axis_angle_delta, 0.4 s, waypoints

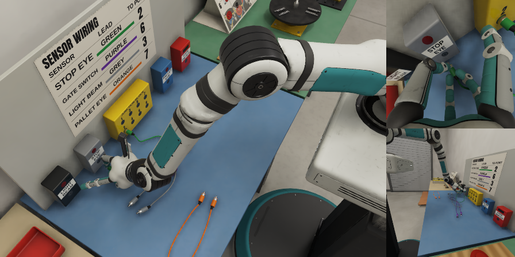R 681 331 54, 77 -5 -64, -64 -6 -76, 16, tips 0 -14 143, 89 -29 145, 13 12 145, -12 12 145, -95 -31 143. Base. Camera 207 618 958, 30 -49 -82, -86 -51 -1

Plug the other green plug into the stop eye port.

position: 0.5 0.2 0.0; rotation: -1.00 0.03 0.00 11.5; gripper: 0.2; thumb: 0.0 0.0 0.0; index: 0.0 0.0 0.0; middle: -0.4 -0.1 -0.1; ring: 0.4 -0.1 -0.2; little: -0.6 -0.2 -0.3
base: 0.0 0.0 0.0
